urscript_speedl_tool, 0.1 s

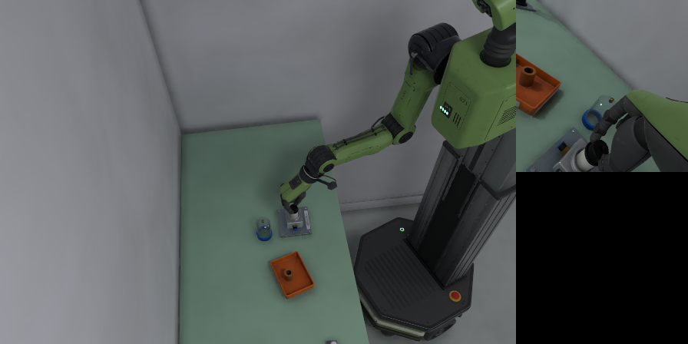R 19 1374 843, 0 100 0, -94 0 -34, 2, tips 3 34 124, 26 58 126, 7 44 69, -11 41 62. Camera 1478, -6 81 59, 100 7 0

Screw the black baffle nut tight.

speedl(in_tool([0.000, 0.000, 0.000, 0.00, 0.00, 0.00]), a=5)
rq_move(254)
set_thumb([0.010, 0.001, -0.001])
set_index([-0.019, 0.009, -0.002])
set_middle([0.000, 0.000, 0.000])
set_ring([0.000, 0.000, 0.000])
